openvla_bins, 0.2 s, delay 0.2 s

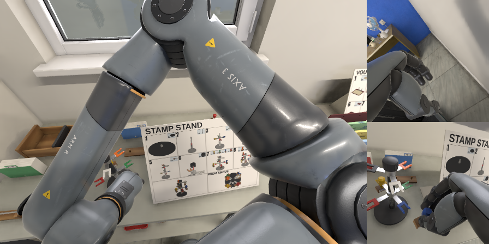R -177 202 451, -31 55 78, 45 -64 63, 11, tips 17 31 123, 24 58 125, 6 60 124, -14 43 56. L -549 264 248, 0 70 72, -8 -71 70, 42, tips 16 -18 123, 26 -76 124, 6 -76 124, -13 -40 67. Base. Camera 624, 0 -70 -72

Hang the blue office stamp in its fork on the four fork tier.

121 132 143 130 112 116 0 128 128 128 128 128 128 128 128 128 128 128 128 128 128 128 128 128 128 111 128 128 128 128 128 128 128 128 128 128 128 128 128 128 128
